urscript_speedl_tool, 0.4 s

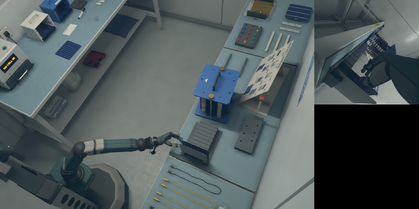R -95 1477 615, 88 0 -48, 48 0 88, 10, tips 15 34 124, 24 59 125, 6 59 125. Base. Camera 1564, -14 85 52, 99 16 0

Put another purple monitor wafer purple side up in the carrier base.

speedl(in_tool([0.002, -0.003, 0.029, 0.03, 0.00, 0.00]), a=5)
rq_move(228)
set_thumb([0.000, 0.000, 0.000])
set_index([0.000, 0.000, 0.000])
set_middle([0.000, 0.000, 0.000])
set_base([0.000, 0.000, 0.000])
